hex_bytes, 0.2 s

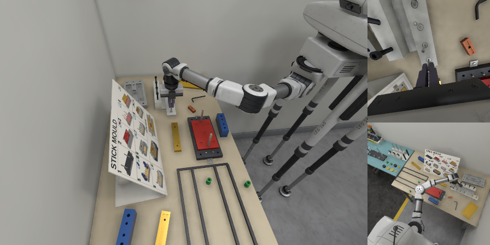R -32 642 703, 0 100 0, 99 0 16, 4. Base. Camera 1564, 4 74 67, 100 -5 0

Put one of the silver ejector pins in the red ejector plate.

8007FF7B4800800800FFF800800800
